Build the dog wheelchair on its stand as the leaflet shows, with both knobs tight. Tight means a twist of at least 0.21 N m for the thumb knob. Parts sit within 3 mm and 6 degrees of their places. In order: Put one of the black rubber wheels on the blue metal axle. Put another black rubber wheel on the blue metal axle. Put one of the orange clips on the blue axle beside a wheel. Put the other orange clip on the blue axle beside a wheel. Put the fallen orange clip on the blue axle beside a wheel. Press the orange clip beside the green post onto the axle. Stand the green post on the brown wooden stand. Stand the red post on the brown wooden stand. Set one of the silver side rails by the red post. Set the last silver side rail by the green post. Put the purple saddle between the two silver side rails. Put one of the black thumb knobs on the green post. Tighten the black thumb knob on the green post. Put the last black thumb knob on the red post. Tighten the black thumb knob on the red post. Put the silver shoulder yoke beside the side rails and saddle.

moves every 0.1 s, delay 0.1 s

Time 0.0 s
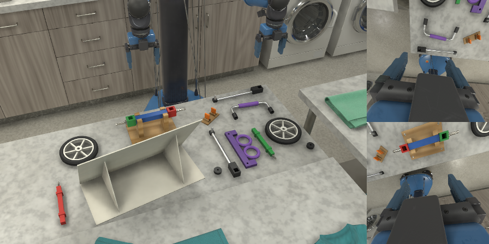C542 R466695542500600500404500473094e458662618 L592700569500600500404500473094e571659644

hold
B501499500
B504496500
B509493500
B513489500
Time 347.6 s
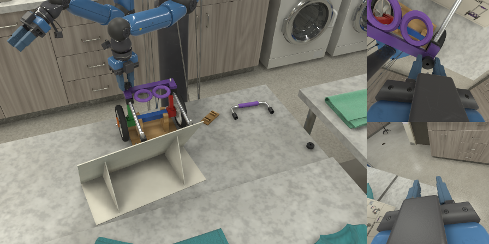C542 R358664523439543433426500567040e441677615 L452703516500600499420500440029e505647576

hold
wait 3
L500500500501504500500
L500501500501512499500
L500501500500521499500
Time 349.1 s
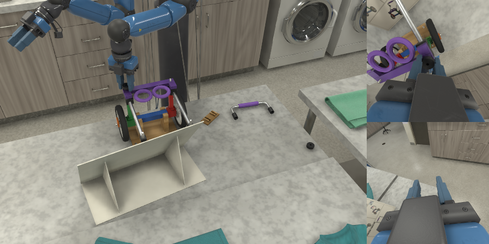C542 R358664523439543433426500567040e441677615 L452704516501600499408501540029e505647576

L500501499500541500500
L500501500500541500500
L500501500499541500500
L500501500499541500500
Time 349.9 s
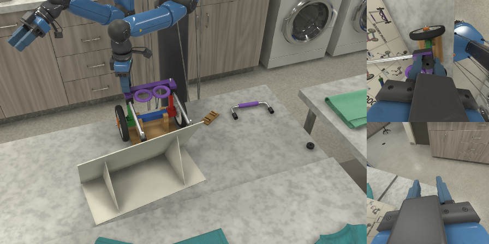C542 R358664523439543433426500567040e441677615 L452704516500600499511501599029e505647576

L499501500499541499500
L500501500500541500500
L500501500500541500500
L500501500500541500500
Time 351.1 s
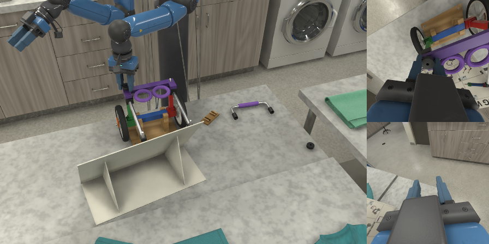C542 R358664523439542433426500567040e441677615 L452704516499600500595501470029e505647576

hold
hold
L500501501499499500514
L500501501499499500511
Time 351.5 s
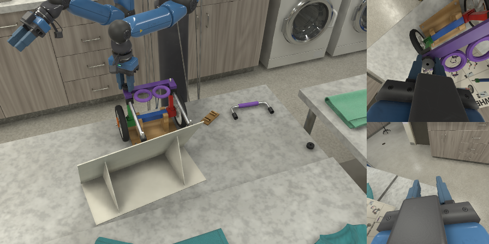C542 R358664523439542433426500567040e441677615 L452704516499600500592501461029e505647576

hold
hold
L500500500
L500500500500500500500
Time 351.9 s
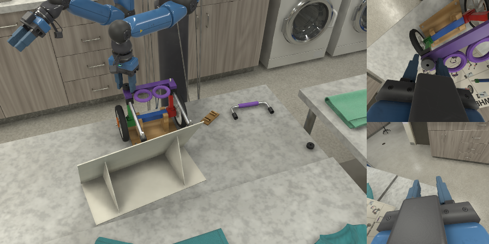C542 R358664523439543433426500567040e441677615 L452705516499600499592500461040e505648577

hold
L500499500
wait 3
L500500500500492500500
L500500500500483500500
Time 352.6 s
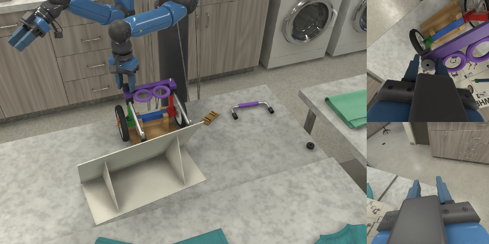C542 R358664523439543433426500567040e441677615 L452705516499600499592500461040e505648577

L500499500500476500500
L500499500501470500500
L500498500501463500500
L501498500500458500500
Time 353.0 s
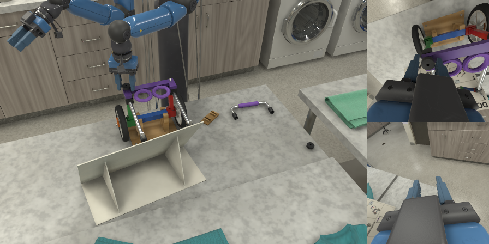C542 R358664523439543433426500567040e441677615 L452704516499600499600501496040e505647576

L500498501500454500500
L500499501501451500500
L500499500501450500500
L501499500500450500500
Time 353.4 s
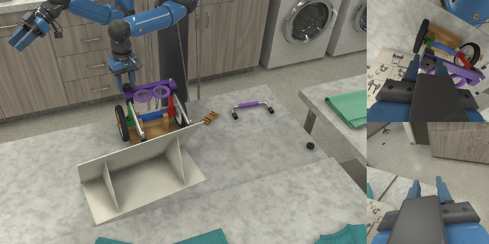C542 R358664523439543433426500567040e441677615 L452704516500600500579500561040e505647576

L501499500500451500500
L500500500501451500500
L500500500501450500500
L500500501500450500500
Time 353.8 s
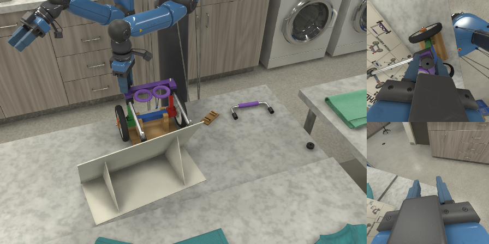C542 R358664523439543433426500567040e441677615 L452704516500600500515500599040e505647576

L500500501500450500500
L499500501501451501500
L499499500501450501500
L500500500500450500500
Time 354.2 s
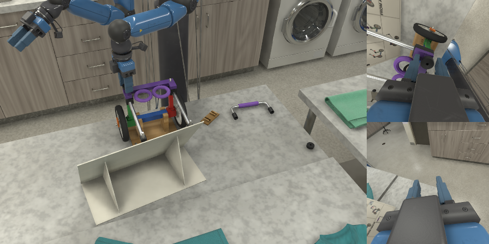C542 R358664523439543433426500567040e441677615 L452704516499600500442499581040e505647576

L501500500500452500500
L500500500501455500500
L500500500501461500500
L500500500500467500500
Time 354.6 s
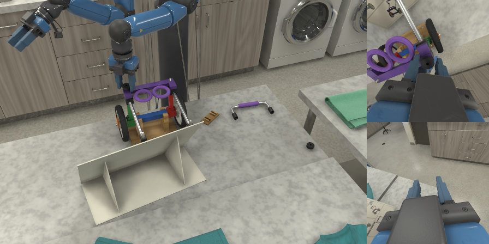C542 R358664523439543433426500567040e441677615 L452704516499600500402499521040e505647576

L500499500500475500500
L500499500500483500500
L500500500500491500500
hold
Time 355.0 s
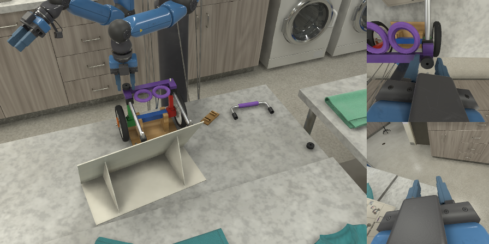C542 R358664523439543433426500567040e441677615 L452704516499600500402499481040e505647576

hold
hold
L500499501500500500496
hold
hold
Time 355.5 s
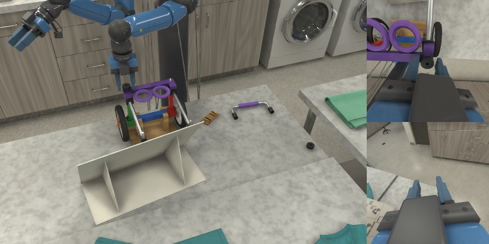C542 R358664523439543433426500567040e441677615 L452704516499600500402499479039e505647576

L501500500500500500496
hold
L500500500500500500496
hold
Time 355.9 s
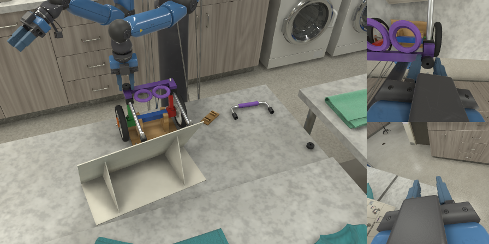C542 R358664523439543433426500567040e441677615 L452704516499600500402499479029e505647576

L500500500500500500496
hold
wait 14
L500500500500503500500
L500500500500510500500
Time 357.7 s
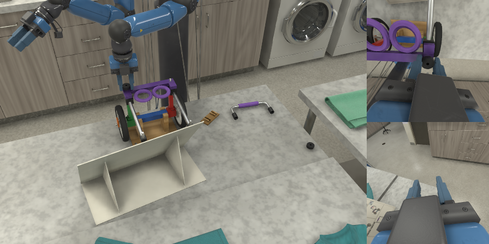C542 R358664523439543433426500567040e441677615 L452704516499600500402499479029e505647576

L500500500500514500500
L500500500500515500500
L500500500500515500500
L500500500500515500500
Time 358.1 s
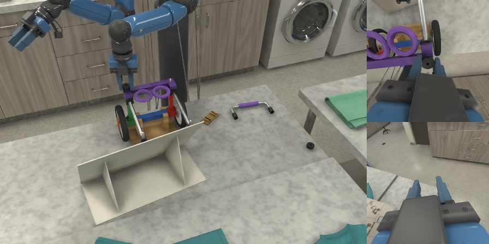C542 R358664523439543433426500567040e441677615 L452704516499600500400499500029e505647576

L500500500499515500500
L500500500499515500500
L500500500500515500500
L500500500500515500500
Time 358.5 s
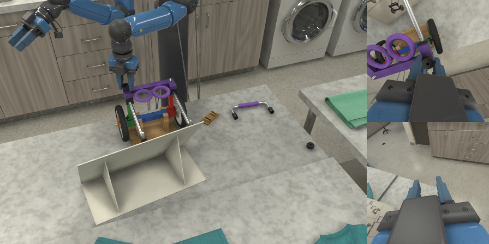C542 R358664523439543433426500567040e441677615 L452704516499600500403499523029e505647576

L500500500500515500500
L500500500500515500500
L500500500499515500500
L500500500499514500500
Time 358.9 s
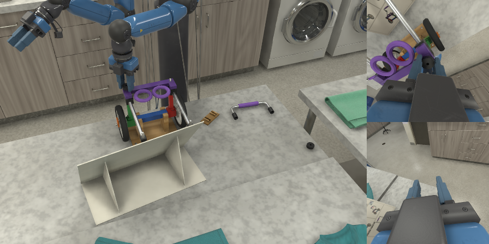C542 R358664523439543433426500567040e441677615 L452704516499600500411499545029e505647576

L500500500500514500500
L500500500500515500500
L500500500500515500500
L500500500500515500500
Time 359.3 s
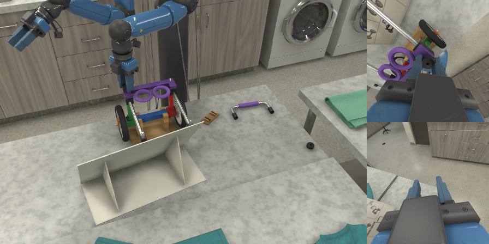C542 R358664523439543433426500567040e441677615 L452704516499600500423499564029e505647576

L500500500499512500500
hold
L500500500500501500500
hold
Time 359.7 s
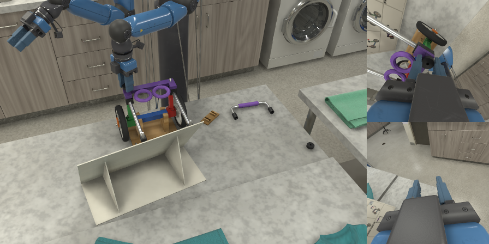C542 R358664523439543433426500567040e441677615 L452704516499600500433499574029e505648576

hold
L500500500500508500500
L500500500500522500500
L500500500499532500500
